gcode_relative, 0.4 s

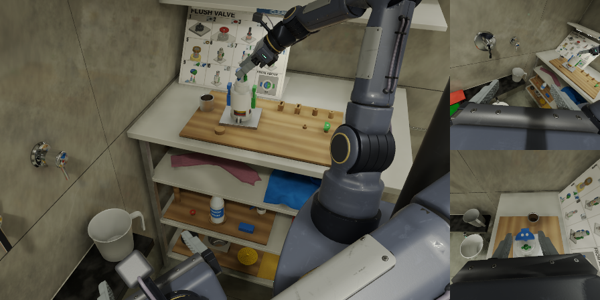R 444 -482 195, 70 10 -71, 13 -99 0, 54. L 309 285 295, 68 -59 -44, -59 -79 17, 110. Base. Camera 116 498 707, 29 -72 -63, -93 -36 -1

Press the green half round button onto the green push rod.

T1 G91 G1 X-5.4 Y-1.0 Z21.4 A-0.3 B0.7 C0.0 S54.5
T2 G91 G1 X0.1 Y-0.3 Z0.0
